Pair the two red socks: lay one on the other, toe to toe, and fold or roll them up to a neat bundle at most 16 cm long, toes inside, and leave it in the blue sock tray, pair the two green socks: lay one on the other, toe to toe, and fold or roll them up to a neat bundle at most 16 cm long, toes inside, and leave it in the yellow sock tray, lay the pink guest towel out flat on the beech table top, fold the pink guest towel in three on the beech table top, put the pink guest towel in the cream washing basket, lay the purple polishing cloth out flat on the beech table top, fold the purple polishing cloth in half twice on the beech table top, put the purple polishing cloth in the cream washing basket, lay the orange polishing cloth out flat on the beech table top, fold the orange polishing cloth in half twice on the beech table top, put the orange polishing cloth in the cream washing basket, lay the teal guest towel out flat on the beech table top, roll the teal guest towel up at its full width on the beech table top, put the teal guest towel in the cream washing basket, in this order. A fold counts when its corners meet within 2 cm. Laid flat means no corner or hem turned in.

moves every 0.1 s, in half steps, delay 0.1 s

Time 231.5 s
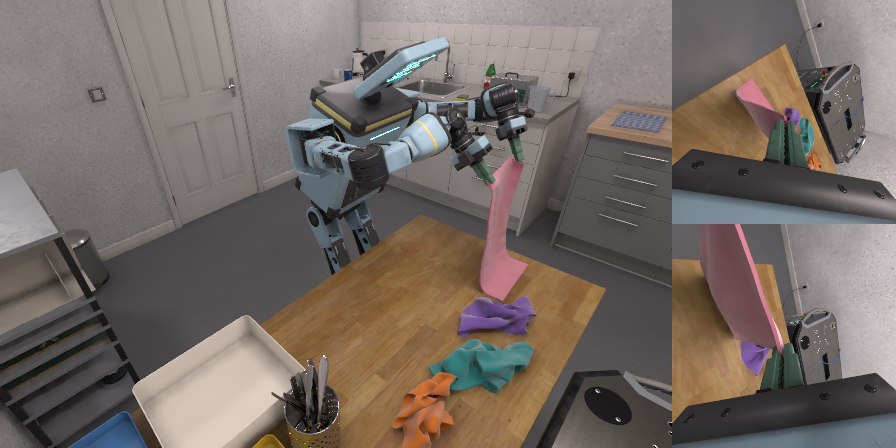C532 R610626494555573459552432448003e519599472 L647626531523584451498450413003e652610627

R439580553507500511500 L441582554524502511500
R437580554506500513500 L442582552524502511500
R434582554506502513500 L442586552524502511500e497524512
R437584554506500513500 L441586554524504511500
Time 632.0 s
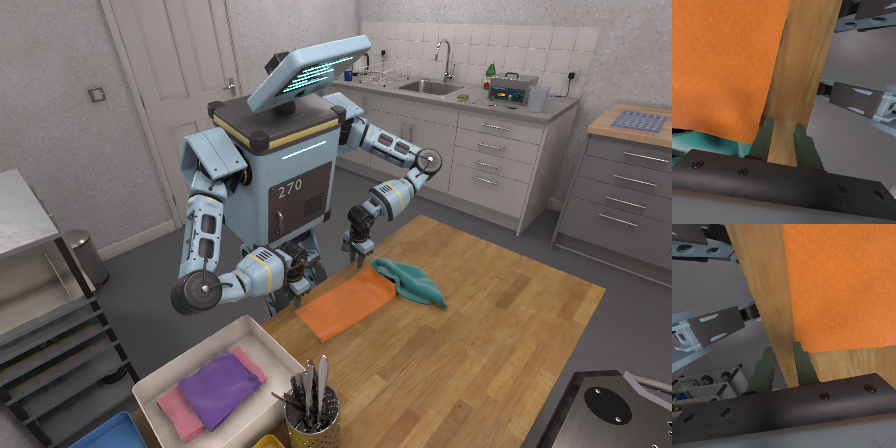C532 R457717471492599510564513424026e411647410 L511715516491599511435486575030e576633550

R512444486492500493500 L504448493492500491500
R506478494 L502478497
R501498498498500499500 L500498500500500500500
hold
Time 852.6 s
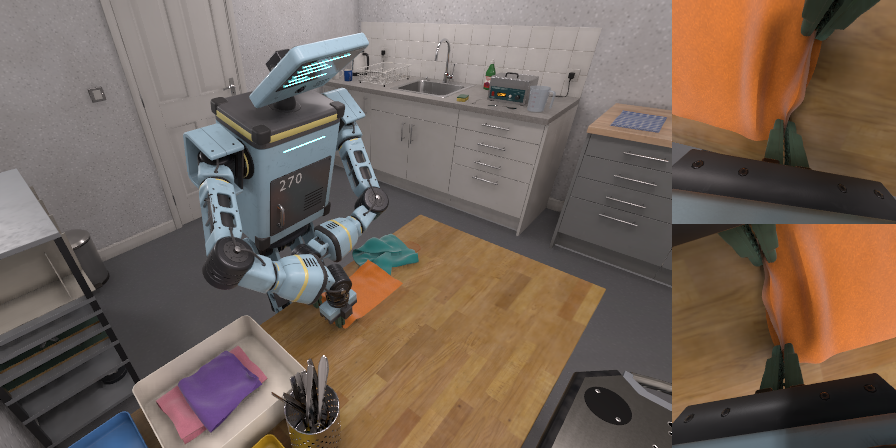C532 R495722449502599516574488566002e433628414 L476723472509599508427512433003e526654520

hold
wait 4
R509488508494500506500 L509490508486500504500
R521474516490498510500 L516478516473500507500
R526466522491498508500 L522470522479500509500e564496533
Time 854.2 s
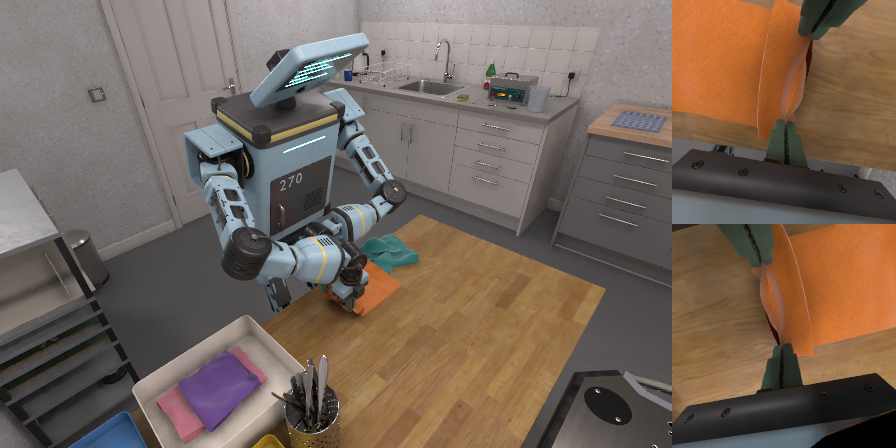C532 R503710456497599511574495567002e444624417 L484713478505600495426500432002e542652528

hold
R508490507 L506492506
R519474515 L517478514
R528460523e528478507 L525466521
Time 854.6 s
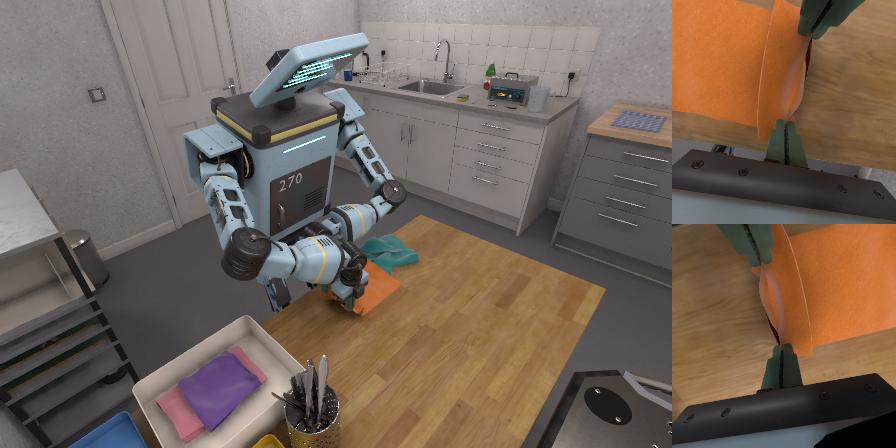C532 R503710457497599511574495567002e444624417 L484712479505600495426500432002e542652528

R528456528 L527462525
R529454530 L529458526
R530456531 L529458526
R532454532 L530456529e537476517
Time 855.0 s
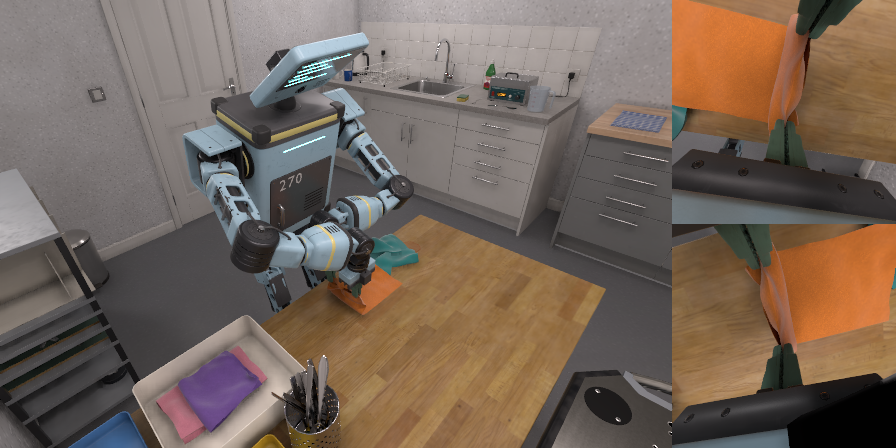C532 R509701462497599511574495567002e450619418 L490704483505600494426500432002e549649532

R536450534 L531454530
R529458526 L526464522
R514480512 L513484510
hold
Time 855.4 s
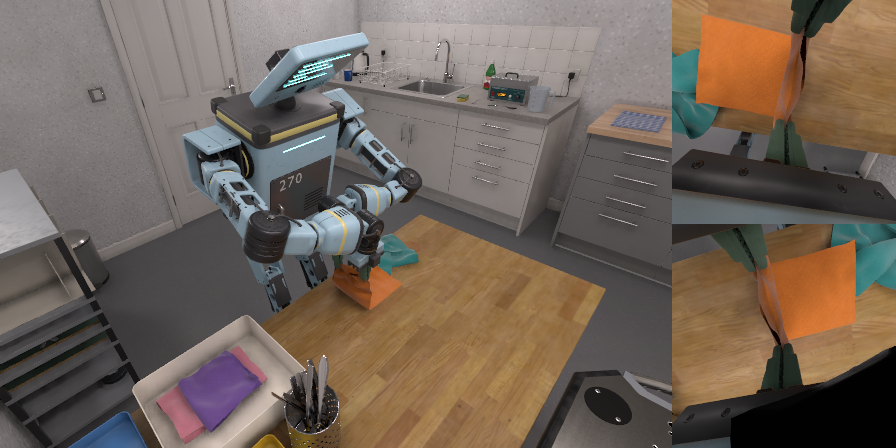C532 R516692468497599511574495567002e457615422 L495695489505600494426500432002e556645536

L498500499
R500500500
hold
hold
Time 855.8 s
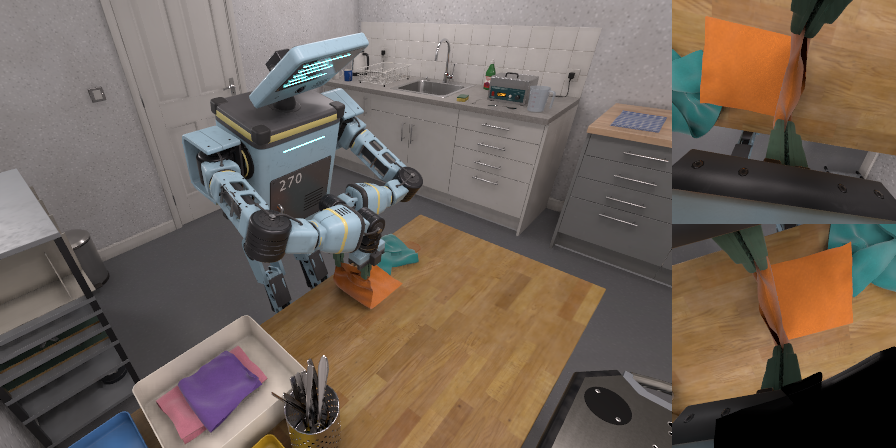C532 R516690469497599511574495567002e457615422 L496694489505600495426500432002e557645536

hold
R519504515 L514504512
R536506530 L527506525
R541510537e544504532 L534508529
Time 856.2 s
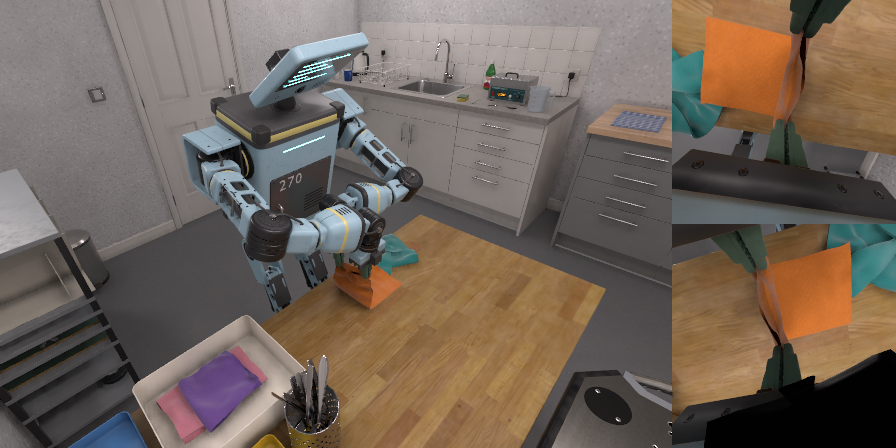C532 R518691470497599512574494567002e458616423 L497695490505600495426500432002e558645537

R536512534 L532510525
R531518530 L526512522
R530522529 L525512521
R528526528 L523516520
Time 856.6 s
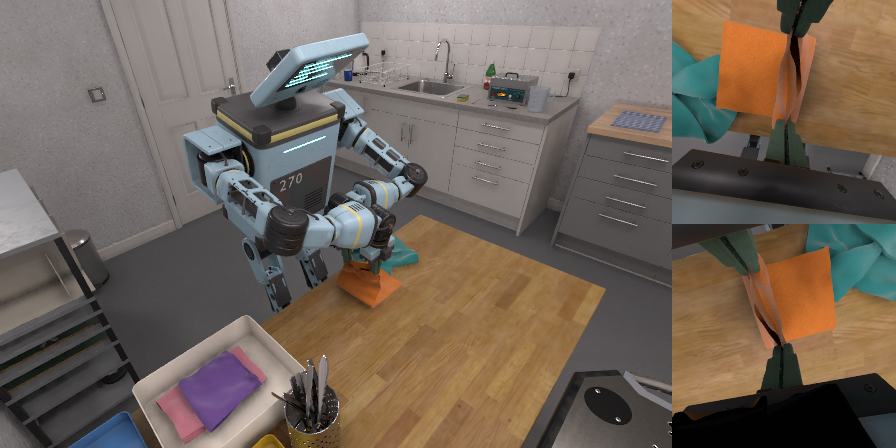C532 R526693478497599511574495567002e467618430 L504697496505600495426500432002e563645545

R527526525 L521518519
R524526523 L518518517
R520528521 L516520516
R517528519 L517522514
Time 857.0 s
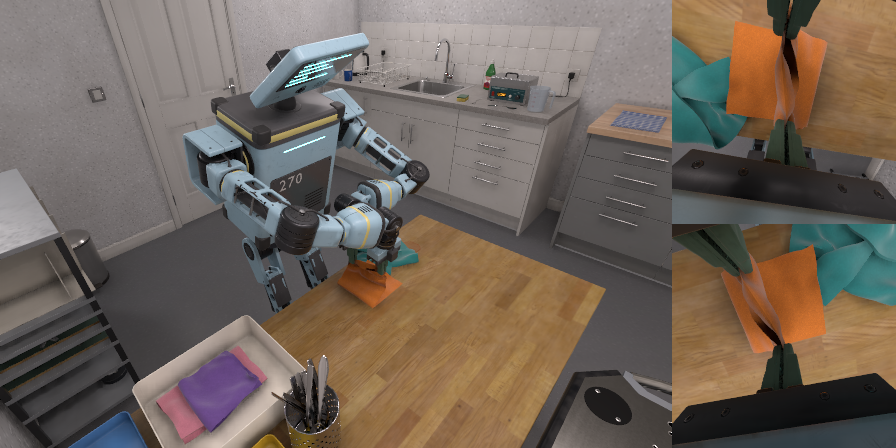C532 R532699483497599511574495567002e472622436 L508700500505600495426500432002e566645551

R513530517 L515522513e510496519
R513530514 L515522511
R512530511 L511520509
R510528510 L510520510
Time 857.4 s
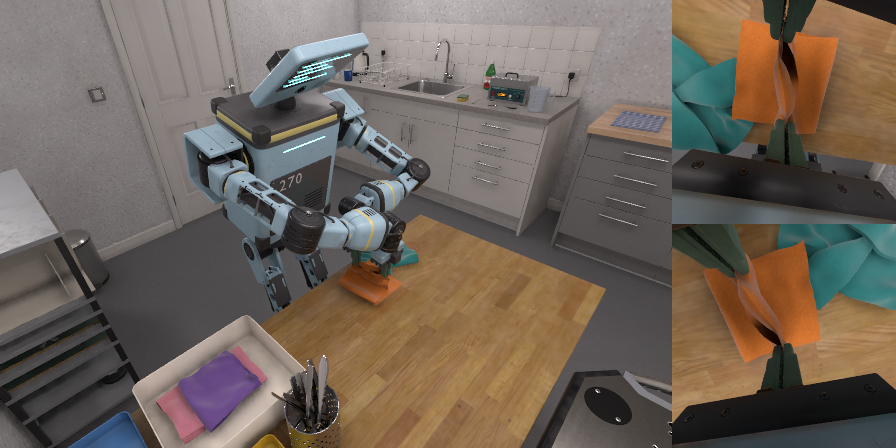C532 R535705487497599511574495567002e475626442 L512705503505600494426500432002e568645555

R509528508 L509520508
R506530506 L508522507
R504528505 L505520507499500502500
R504520505498500503500 L505514507493500508500
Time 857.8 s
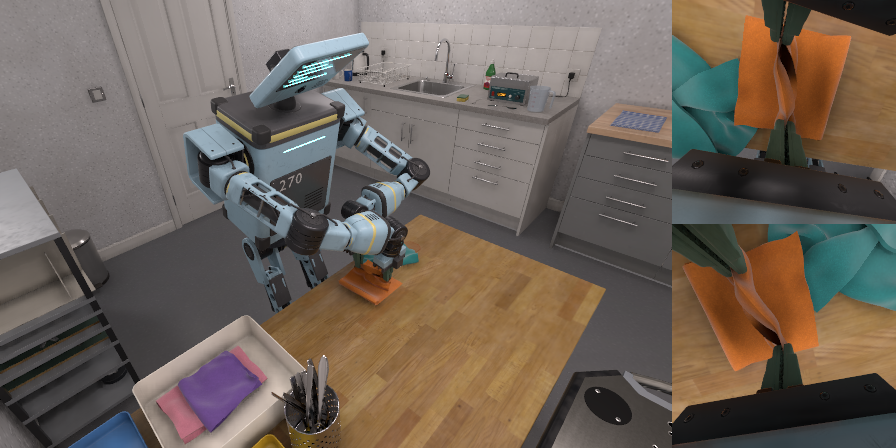C532 R537712489497599511574495567002e476630446 L514709505505600495426500432002e568646559

R506510506495500504500 L508506507488502514500
R508506507494500506500 L511502509483502518500
R506508506494500506500 L511502509482502520500
R507510508494498506500 L511504509483502518500
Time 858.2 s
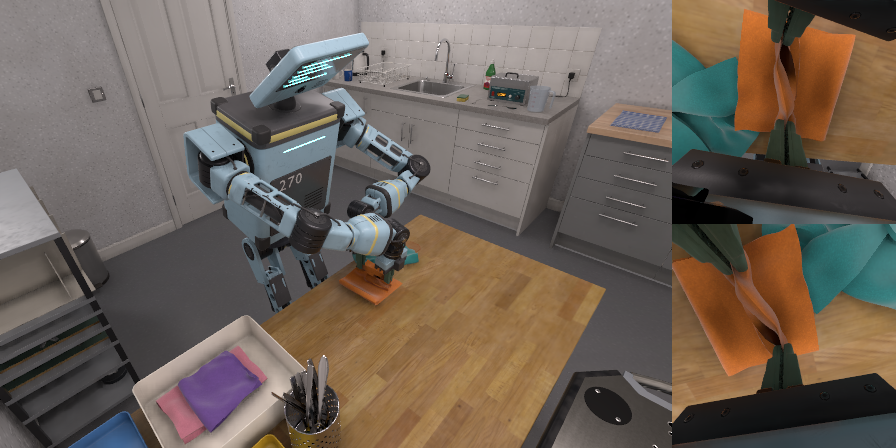C532 R538715490494599509574498567002e479632451 L515711506497599487426489433002e570646568

R508512507494498506500 L511506509483502518500
R507512504493498508500 L510508510485502519500
R505512503494500506500 L508508509485502519500
R504510505493500505500 L506510506483502518500
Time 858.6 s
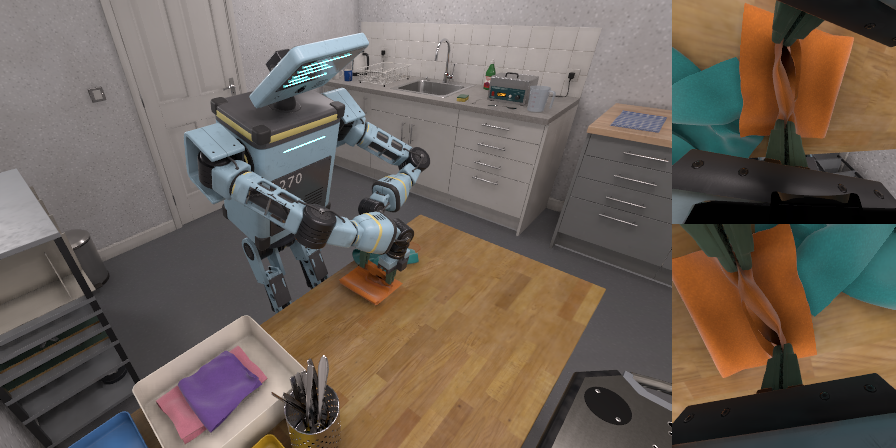C532 R539717491489599505573505568002e482633458 L517713508483595475428471437002e573644582

R501508503493500505500 L504510505483502518500
hold
R500502500
hold
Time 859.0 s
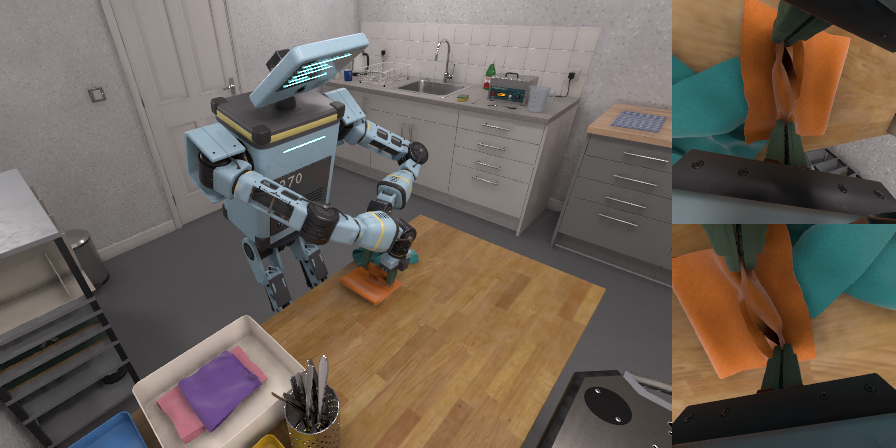C532 R540719492486599501573510567002e483634462 L518714509472590466431457442002e573642590

hold
R503498502503500499514 L501502503508498493515
R507496504505500496518 L504504505516498484518e502502464
R508498507506500494500 L508502507519498479500
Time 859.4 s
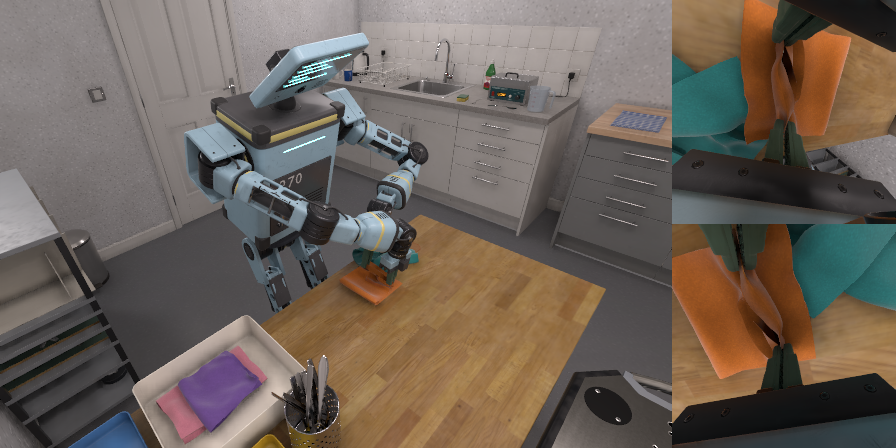C532 R540719492486599501573509568008e483634462 L519715510474591468431459440011e573642589

R509500508507500492504 L510500510521498475504
R512502511509502492500e500498493 L511500518523498476500
R517502514510502490500 L512500519523498476500
R522500515512502486500 L514500520524498475500
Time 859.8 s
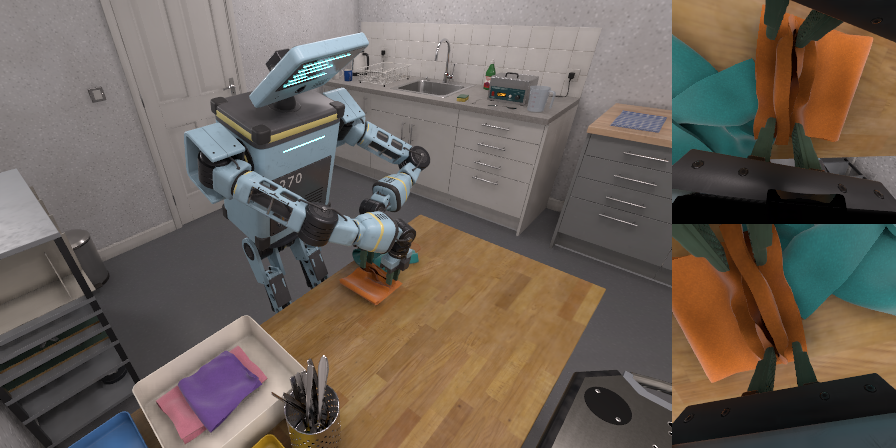C532 R542718494491599507574502567024e483634461 L520715512490598482427481435024e573643580

R521502516514502483500 L516502521525498473500
R522500515513502485500 L515502522522498474500
R523498516512502486505 L515502522520498477505
R522498517512502486500 L514502524513498485500
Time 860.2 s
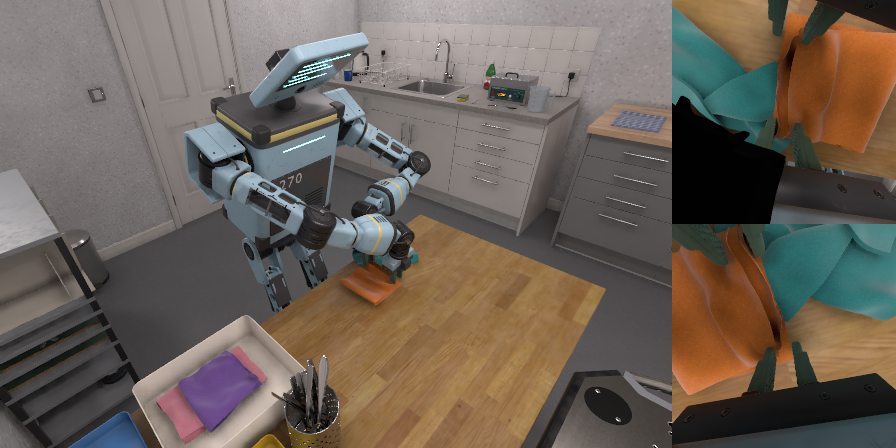C532 R547719497502599516574488566024e481635459 L524715516509600499427506432024e571645571

R518498517511502488500 L513502521508498491500
R517498514508502491497 L513502521505500496497e506492506
R515496513507500492500 L512498519
R510482510 L507484511
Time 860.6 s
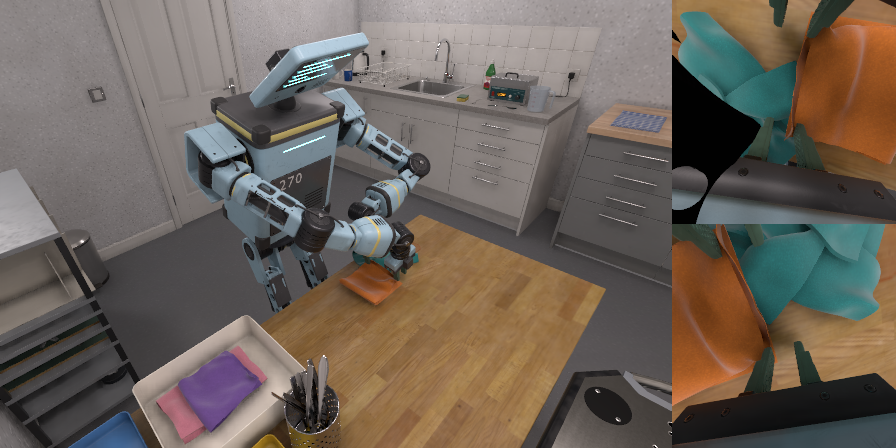C532 R551718500510597524574477564026e480637458 L527715521518598506428517433026e571645570

R505464503501500498504 L502468504499500502508
R499442490 L502452501495500504500
R493434480 L498446503492500509500
R494452483e497468468 L498464503493500508500
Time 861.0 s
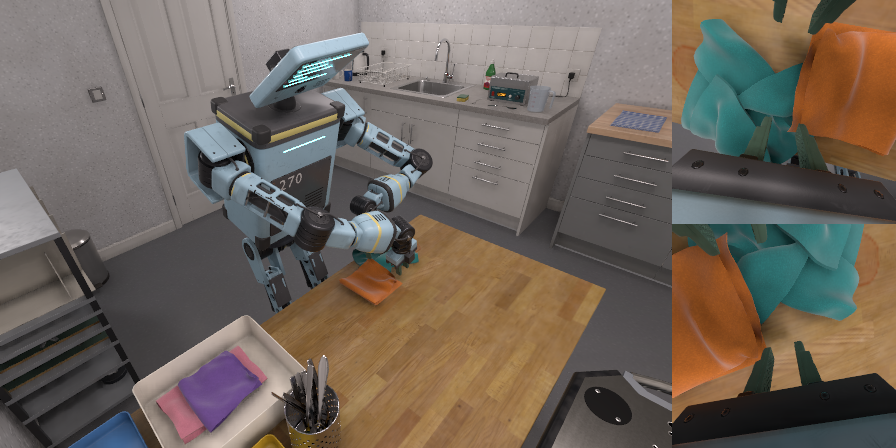C532 R552713501513596525573474563030e480634455 L528711523517598506428516433034e573642573

hold
L500500500
hold
R500502500500500500503 L498500499499500502488
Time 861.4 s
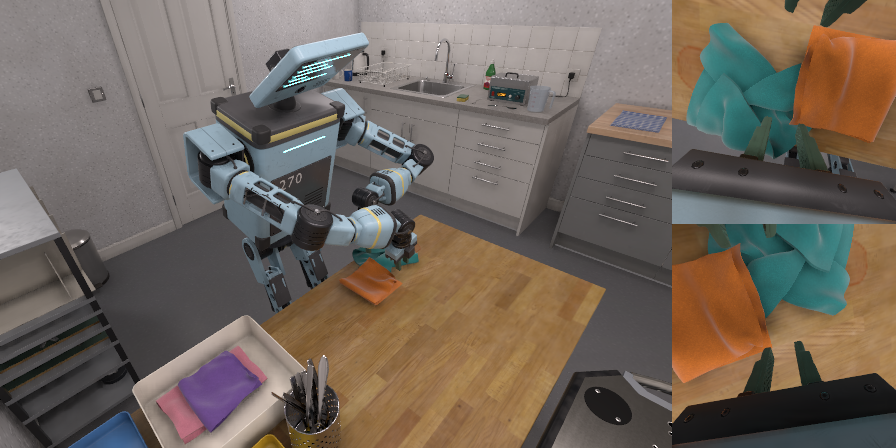C532 R551705499512596525573474563030e480630451 L527705523513599502427511432034e575640576

R490514501 L494508510499500506500
R480528502500500500496 L488516521496502511480
R477536500 L492524526493502512500
R479538500 L498530524492500509492
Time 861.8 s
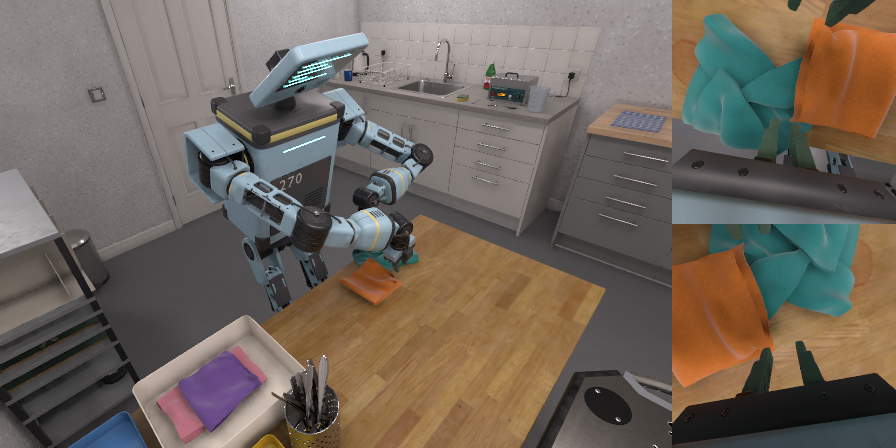C532 R549708499512596525573474563030e478632450 L526706525508600500427506432008e575640579

R487536499 L499538518494500506500e498502531
R494532499 L497542510
R498526499 L499540502
R498520499 L498540499
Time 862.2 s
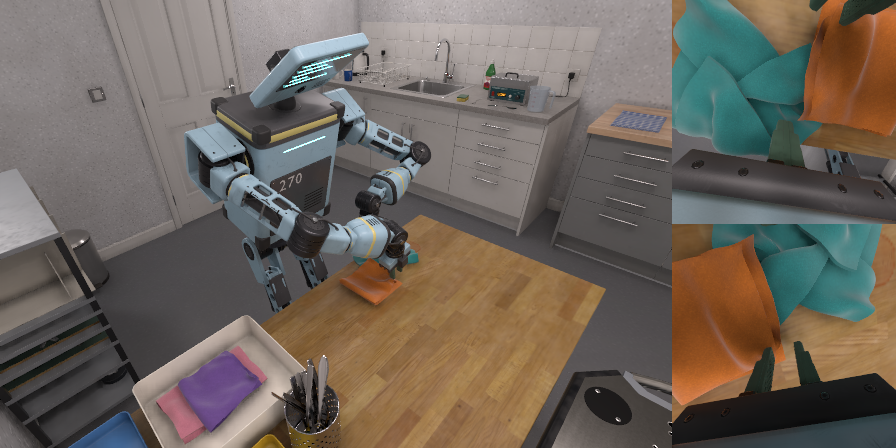C532 R546715499512596525573474563028e477636450 L526713529504600496426500432000e574641586

R500514500 L500534500
R502510501 L500528500
R507504500 L501516505
R512500500 L504506509
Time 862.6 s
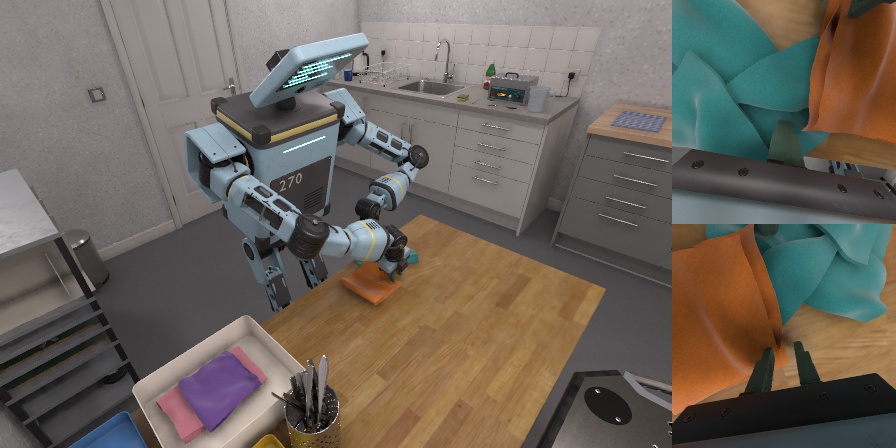C532 R546719499512596525573474563028e476638452 L525721529504600496426500432000e572644586

R514498499 L507500511
R514500499 L507500511
R514500499 L507500511
R513498501 L507498511
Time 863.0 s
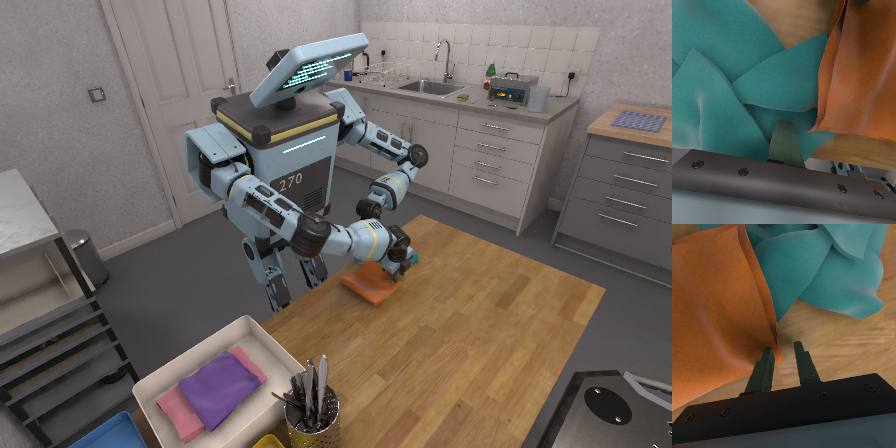C532 R549719498512596525573474563028e478638454 L526722531504600496426500432000e573643588

R509492501 L507492508
R503482499 L504484505
R498466496 L504470500
R492454491e497468468 L504458498500500500514e513478498
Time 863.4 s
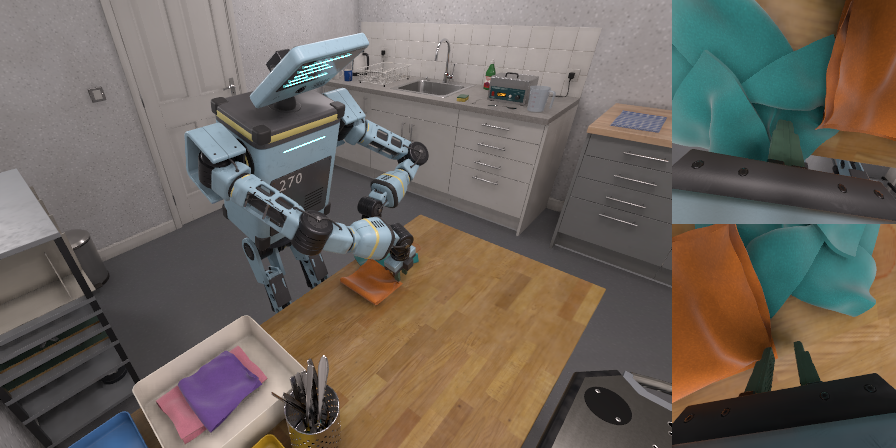C532 R551717499512596525573474563028e479637455 L528720533504600496426500432000e573641591

R477446480 L503448490500500500510
R462446469 L502444485500500500520
R444458456 L500452477
R432470454 L500464472
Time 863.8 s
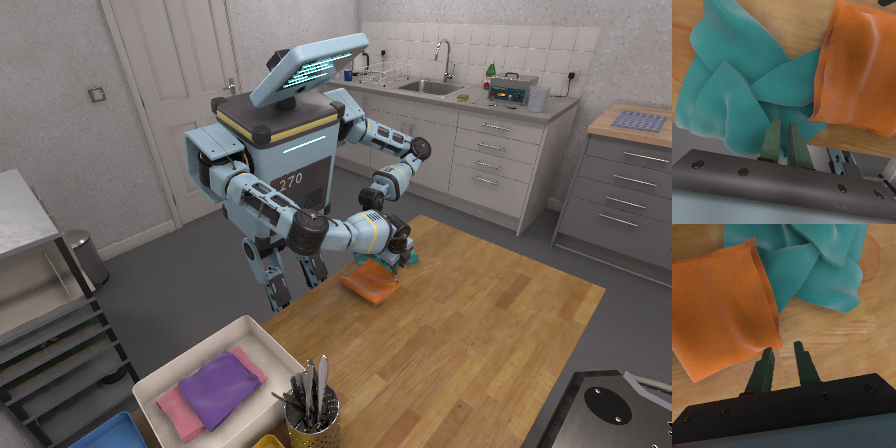C532 R547707496513596525573474563028e476630445 L529711532504600496426500432011e576637590

R453486470 L500480479
R484496488
hold
hold
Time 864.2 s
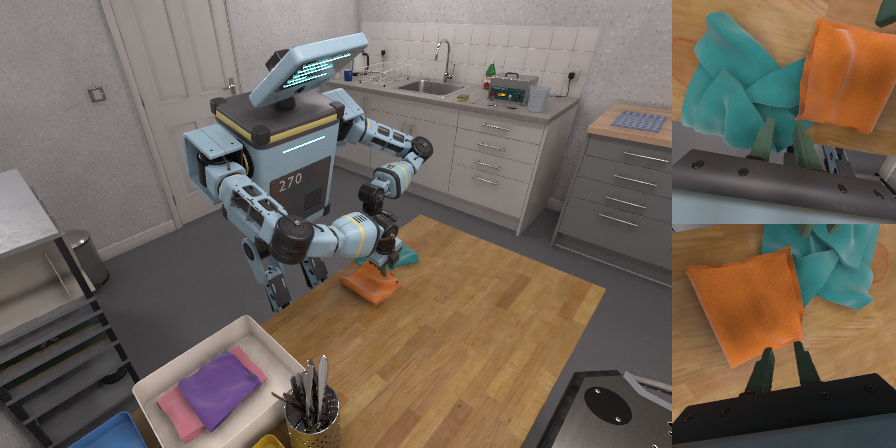C532 R537702488513596525573474563028e468628435 L528705527504600496426500432026e576636586

hold
hold
R494502494498500503504 L492498493500500500503
R487502490495498504507 L483496486501498498506
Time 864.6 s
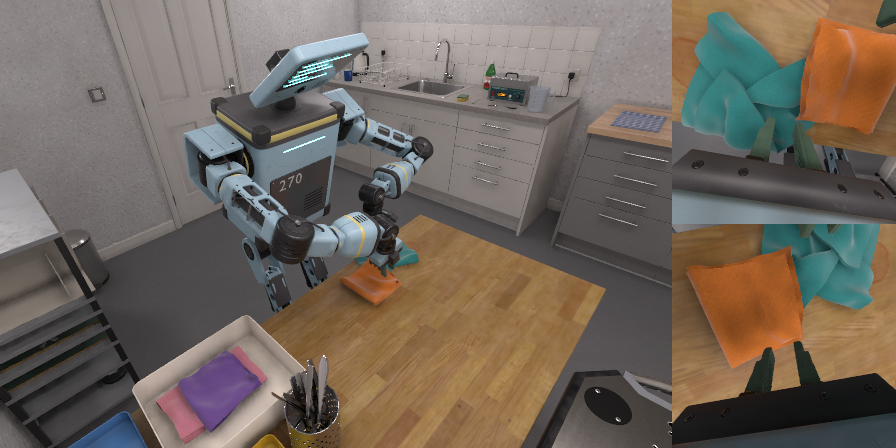C532 R537702488512596525573474563028e468628435 L529705527504600496426500432026e576636586

R484502484495498504500e498488492 L479496476
R481504480495498504504 L476498470501498498503
R478506478495498504500 L472500468
R475506476495498504504 L469500466503498499504e489514443
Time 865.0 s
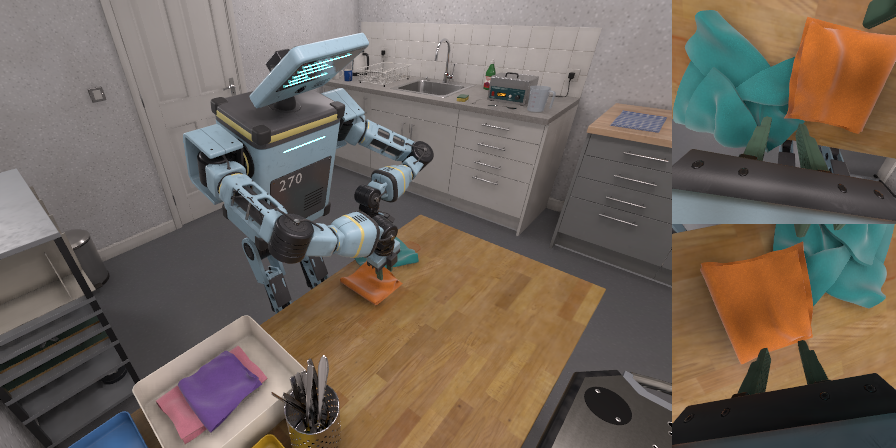C532 R534703485509597522573478565039e468626433 L524704523505600497427501432035e575639579

R473508475495498504500 L466500462
R473510475495496504504 L466500459501500498503
R473514475494496506500 L465502461
R476516477494498506503 L464504458501498498503
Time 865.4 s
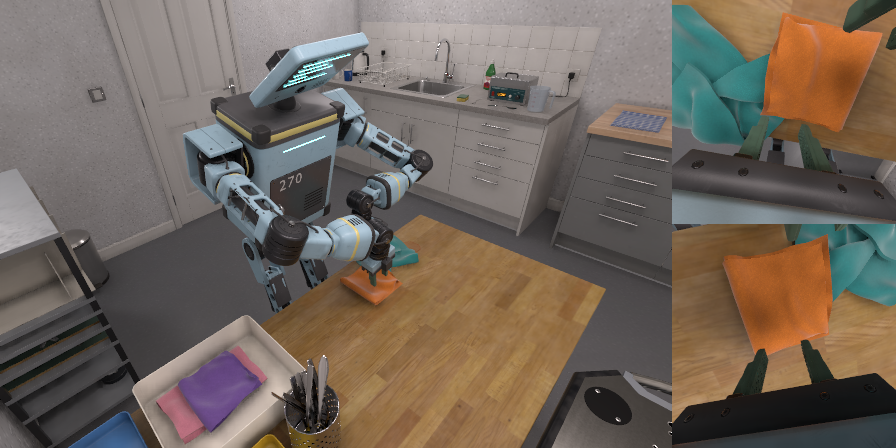C532 R529704481506598519572482567047e464625430 L518704516505600498428503431042e572643567

R479520481495498504500 L463508456
R478524485495498504504 L463510456500498500503
R483524490495498504500 L466512459500498500500e472512449
R486522492495498504504 L468514463501498498503
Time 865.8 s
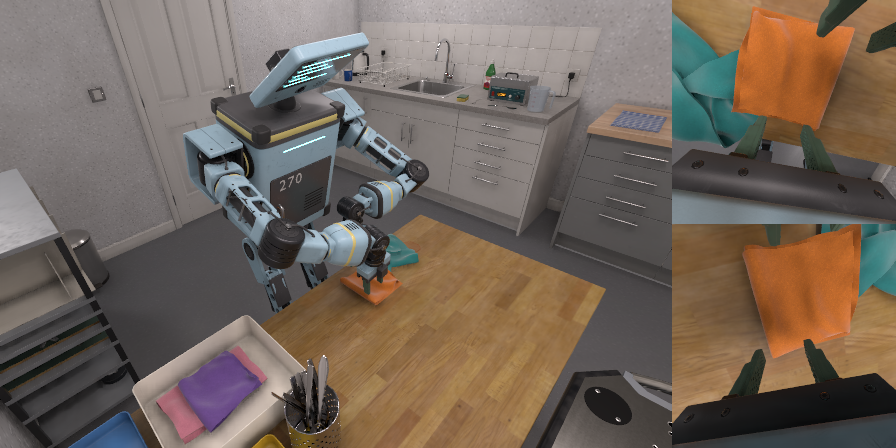C532 R524708476502599516572487569054e462626429 L511705507506600499428504430048e566647555

R491520492495496504500 L473516463
R494518494495496504500 L473518466501498498503
R497512498496498502500 L478522471
L482524476500500500504
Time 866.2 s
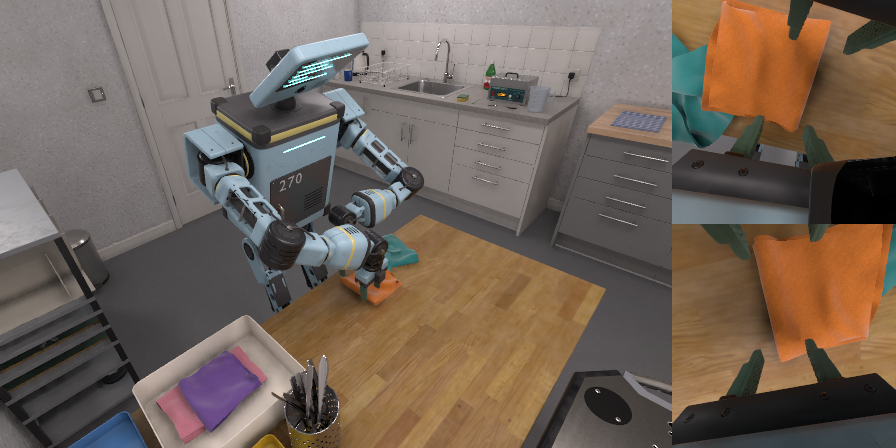C532 R521713474499599512570493571058e463628430 L503709498507600500430505429054e559650546

L487524483500500500500
L492524491501498498500
L496514495
L499504497
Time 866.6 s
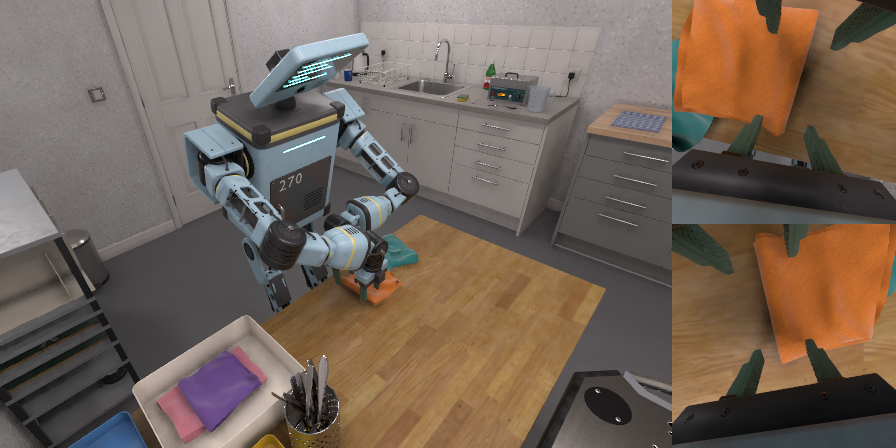C532 R521714474498599511570494571058e463628430 L500714494508600501430506429058e555653542

hold
hold
R501510498 L503510502
R503522499 L507520504
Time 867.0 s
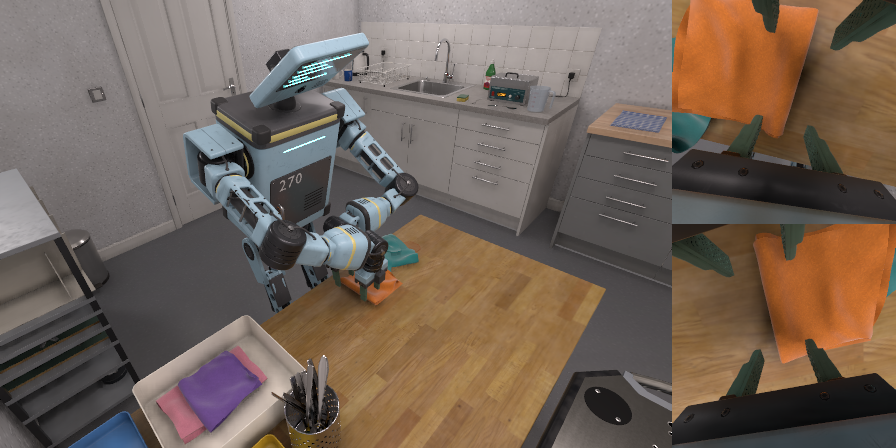C532 R521714474498599511570493571058e463628430 L500715494508600501431507428058e555653542

R503526502 L509526505
R504524500 L507526504
R502520501e507504508 L505522503
R500516500 L503516499
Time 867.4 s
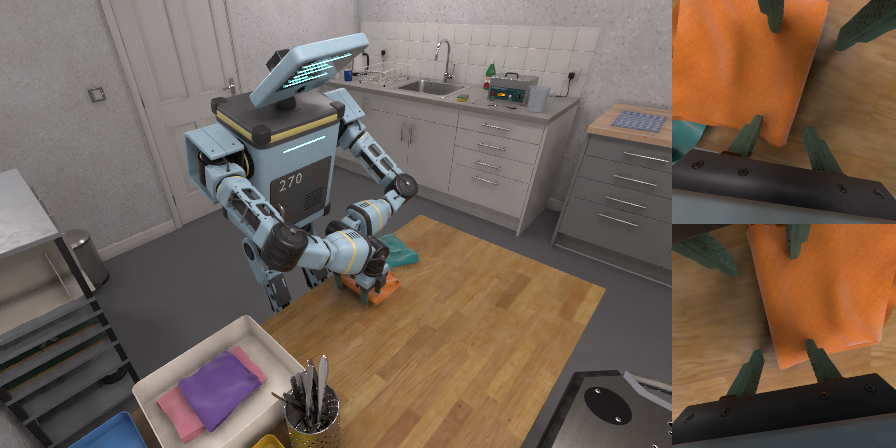C532 R522719474498599511570494571058e463631432 L502720495509600501430507428058e554654544

R501510498 L500510500
R498512499 L497510501
R500508500 L500508500
R502504501500500500497 L500504500500500500497
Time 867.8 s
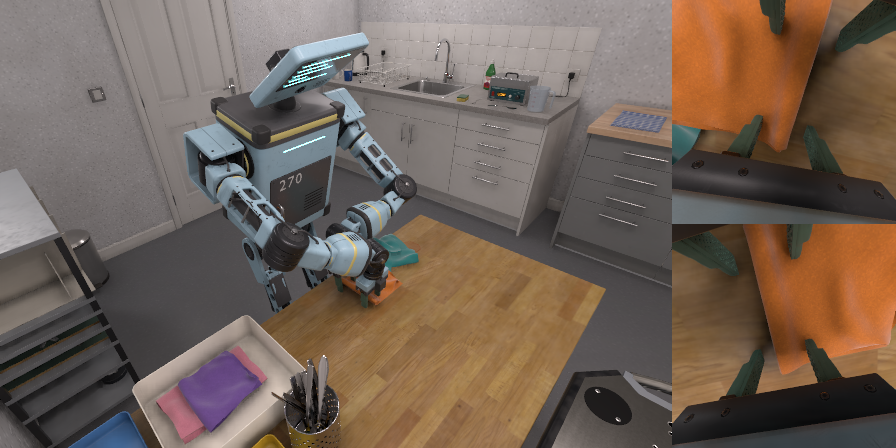C532 R522721474498599511570494571058e464632433 L502722494509600501430507428058e554655545

R503502502 L502504504
R506502506501500498497 L506504506501500498497e505496499
R508502509502500497497 L507504508504500498500
R512500511504500498500 L508504509504500498497
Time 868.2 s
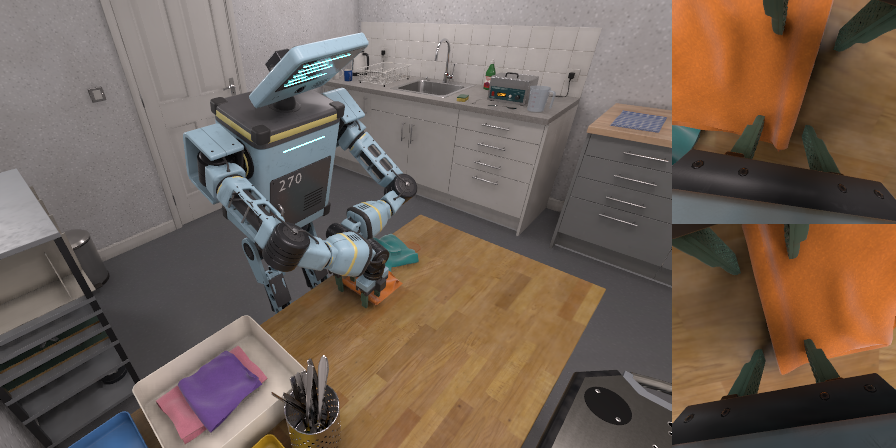C532 R522722474498599510570494571055e464632433 L502722495508600500430506428053e554655545

R514500512505500496497 L510504510504500498500
R510502510505500496500 L512504511505500496497
R508502509505500496497 L512504511506500494500
R508502509506500494500 L510504510506500494497
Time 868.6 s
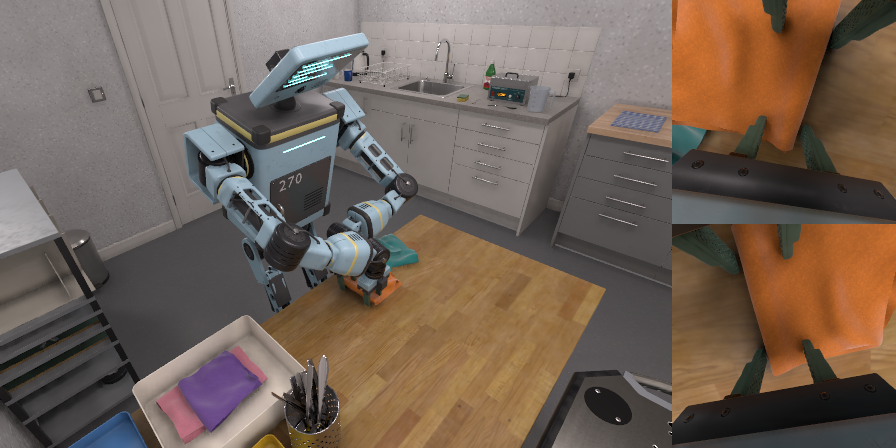C532 R523721476500599512571491570048e465633434 L503722496509600502430508429048e555654545

R510502510506500494497 L512504511507500492500
R510504510507500492500 L514504512507500492497
R509504512509500492497 L514504512510498490500
R509504512510500490500 L514506512511498488497
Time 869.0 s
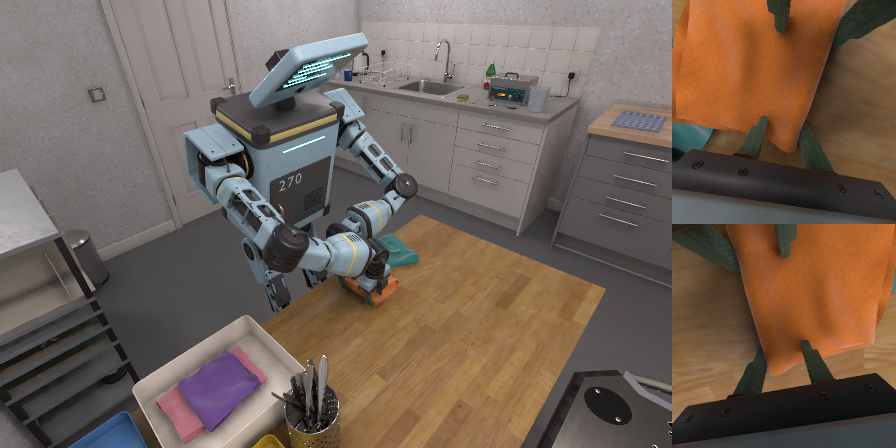C532 R524721476503599515571487570044e464633433 L504722497513599505431512429043e555654544

R510506515510500490497 L514506512510500490500
R512506516509500492500 L514508512508500493497
R510508515507500495497
L511508509505500496497
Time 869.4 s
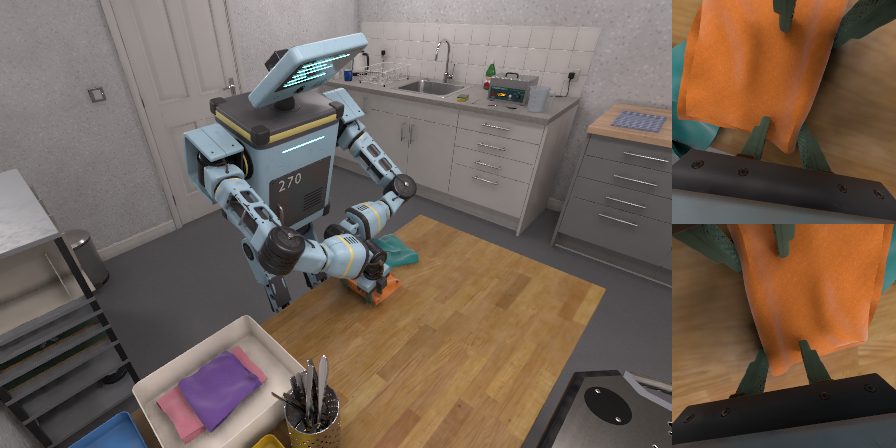C532 R525721477507598519570481569040e462634432 L505722498516598509432518429039e554654542

R506508510504500498497
L509508508503500495497
R507508511506498497497
L509508508504500498497
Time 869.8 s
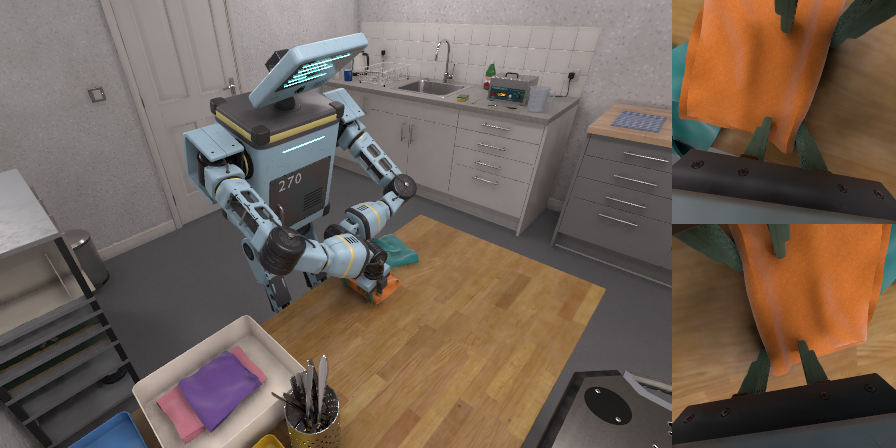C532 R525721477507598518571482568039e462634432 L505722498517598510432519429034e554654542

R507508508505500496497
L508508507504500498497
R506508510504498498497
L509508505502500497497
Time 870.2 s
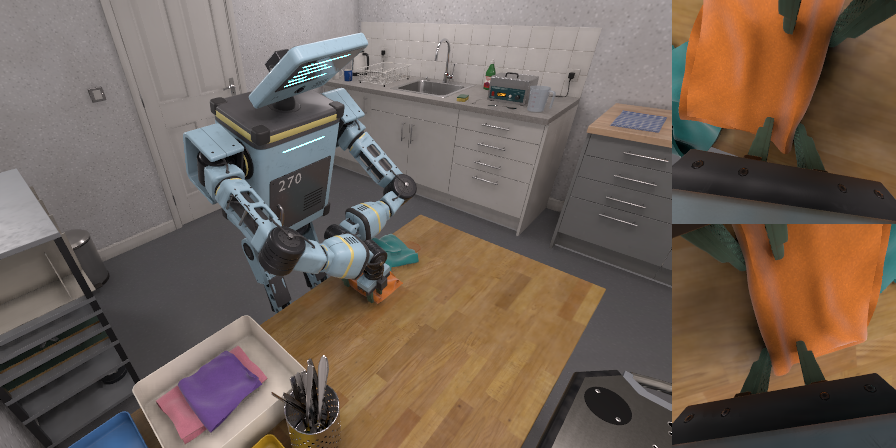C532 R525721477507598519571481568033e462634432 L505722499517598510432519429029e554654542

R506508510505498496497
L507508504502500497497
R505506507504500498497
L507506504501500498497
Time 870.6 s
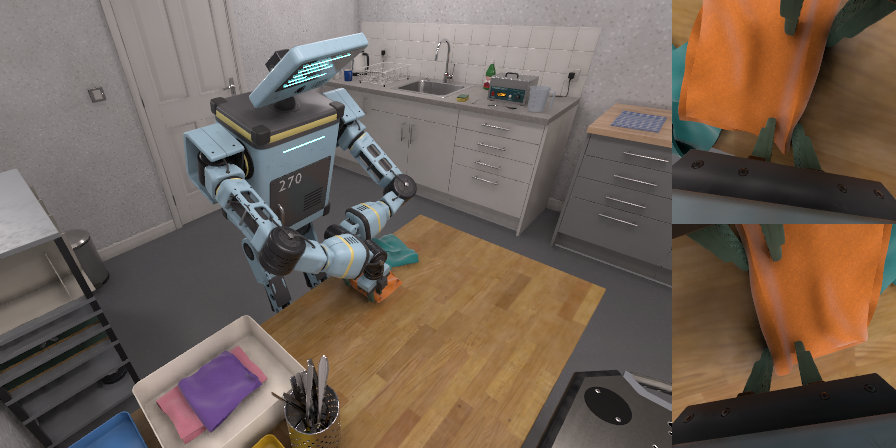C532 R525721478508598519570481569029e462634432 L506722499518598511432520429023e554654542

R505506507504500498497
R505506507 L506506506501500498497
R504506505503498499497
L502506504501500498497
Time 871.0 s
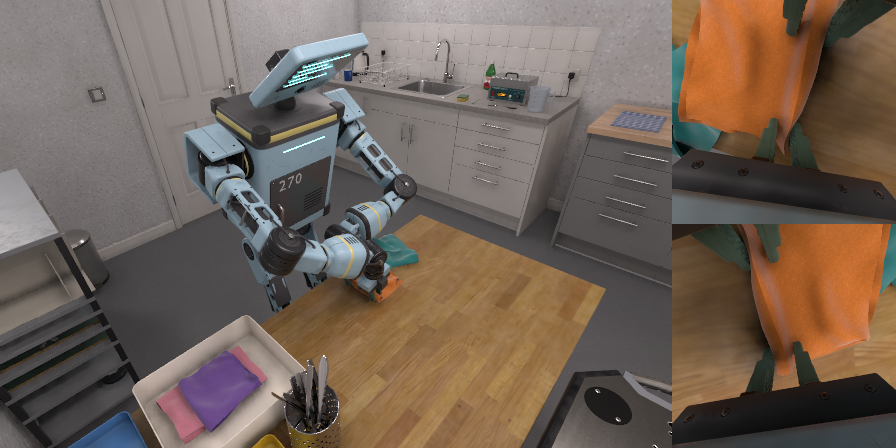C532 R526721478508598520570480568024e462635432 L506722499518598510432520429018e554654542

R502506504503500499497
L503506502503500499497
R501506503503500499497
L503504502501500498497
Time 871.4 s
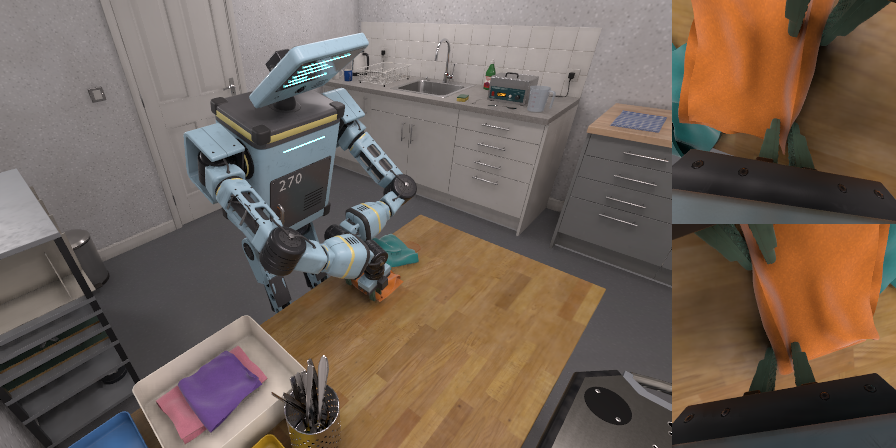C532 R526721478508598520570480568021e462635432 L506722499518598511432520430012e554654542

R501506503501500498497
L502504501500500500497
R502504504501500498497
hold
